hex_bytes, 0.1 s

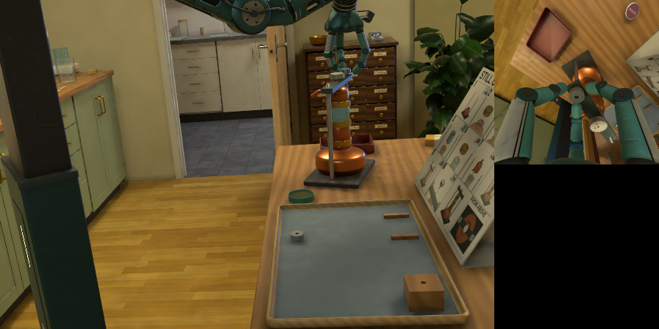R 232 226 1447, 0 100 -1, 8 -1 -100, 35, tips 0 -26 152, 22 13 153, -22 13 152. Base. Camera 484, -3 30 95, 100 9 0

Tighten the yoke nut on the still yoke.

8017F67F68067FC634C1E800800800800800800800800800800800800
